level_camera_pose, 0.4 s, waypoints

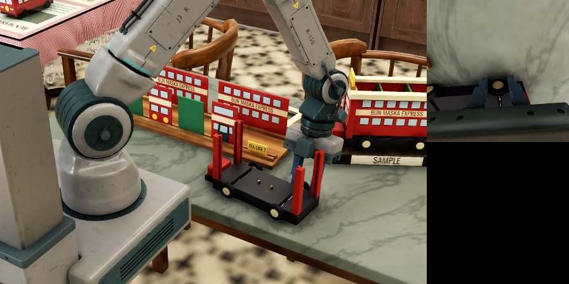R 195 752 1071, -13 98 -18, 79 0 -61, 34. Base. Camera 774, 0 52 86, 100 -1 0
R549688518487598482579500439034 B500500500

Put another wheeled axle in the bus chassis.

R549688518487598482579500439048
